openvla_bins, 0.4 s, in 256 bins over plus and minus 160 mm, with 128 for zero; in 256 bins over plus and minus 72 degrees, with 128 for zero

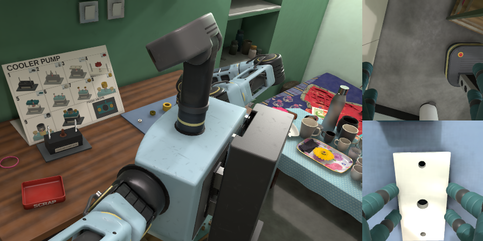R -5 46 1362, -11 83 55, 59 50 -64, 52, tips 19 -34 131, 19 34 131, -19 34 131, -19 -34 131. L -462 281 560, -11 83 55, 44 -45 78, 112, tips 19 66 131, 19 -66 131, -19 -66 131, -19 66 131. Base. Camera 811, 11 -83 -55

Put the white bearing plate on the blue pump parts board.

127 130 129 128 128 128 86 128 128 128 128 128 128 128 128 128 128 128 128 128 128 128 128 128 128 255 128 128 128 128 128 128 128 128 128 128 128 128 128 128 128
